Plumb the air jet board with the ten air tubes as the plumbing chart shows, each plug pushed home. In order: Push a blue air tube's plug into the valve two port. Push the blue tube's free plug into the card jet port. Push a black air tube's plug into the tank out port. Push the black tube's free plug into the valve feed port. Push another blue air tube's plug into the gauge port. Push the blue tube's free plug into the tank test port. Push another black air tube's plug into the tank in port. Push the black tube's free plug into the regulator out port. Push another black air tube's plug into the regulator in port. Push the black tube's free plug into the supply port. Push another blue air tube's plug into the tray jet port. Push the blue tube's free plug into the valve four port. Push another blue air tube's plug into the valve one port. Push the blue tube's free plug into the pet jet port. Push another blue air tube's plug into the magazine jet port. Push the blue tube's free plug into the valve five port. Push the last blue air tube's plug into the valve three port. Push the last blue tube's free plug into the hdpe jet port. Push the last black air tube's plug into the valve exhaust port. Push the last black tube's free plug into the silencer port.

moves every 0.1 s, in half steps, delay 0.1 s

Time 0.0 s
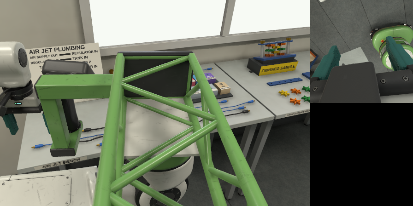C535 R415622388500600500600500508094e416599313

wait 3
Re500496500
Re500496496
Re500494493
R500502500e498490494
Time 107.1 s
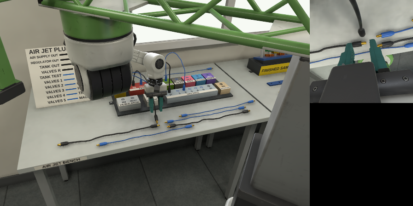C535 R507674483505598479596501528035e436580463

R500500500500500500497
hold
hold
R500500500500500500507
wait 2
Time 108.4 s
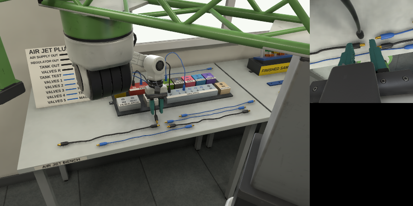C535 R506678484507596474596501527032e437585462

R501538497493500497506e511528498
R501522497
R502508499500500500472
R500500500
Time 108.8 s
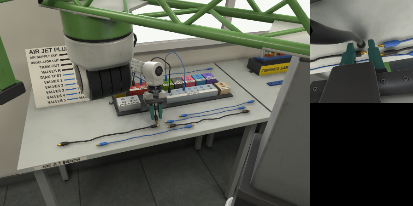C535 R507683483508595471596500527028e439589462

hold
hold
hold
hold
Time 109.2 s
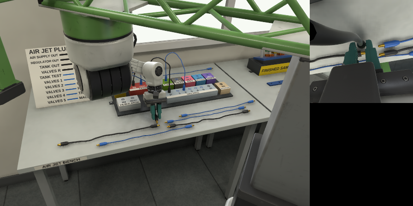C535 R506683483508595471596500527016e439589462

hold
hold
R498494501503502501500
R490470511511506502500
R478442526520510506500
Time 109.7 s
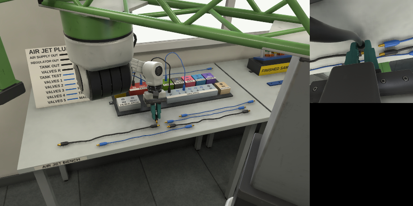C535 R506681484507596474597500525015e438587462

R466424543536518508500e471412502
R456424554548524508500e467400497
R448438559554526506500e462408489
R441458563555526505500e458424479
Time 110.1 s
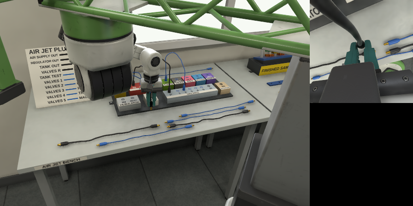C535 R497666495500600505600500510015e431568461

R434476568556526502500e451448472
R430486573557526500500e445474466
R426494578556526495500e434492456
R429504575553526495500e431522451
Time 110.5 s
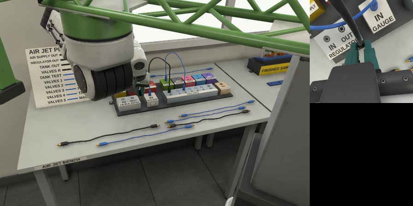C535 R482663510505590544600500490015e420561454

R445518556540520496500
R465530531524512497500
R484526512511504498500e483530487
Re495512496
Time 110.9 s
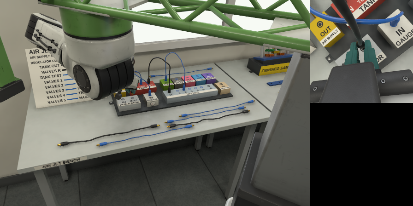C535 R474667517512579560598500480015e412569448

R500500500
hold
hold
hold
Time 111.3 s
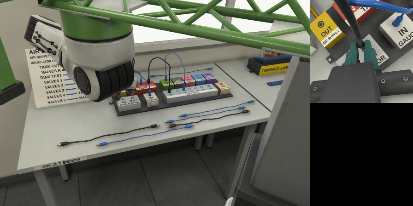C535 R474667517512579561598500480015e411569448

hold
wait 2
R502502496
R504504491
R506504487
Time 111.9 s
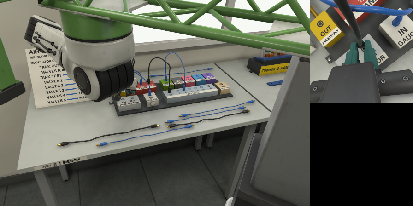C535 R474668517512579560598500480015e411570448

hold
R502500496
R501502497
R501508497
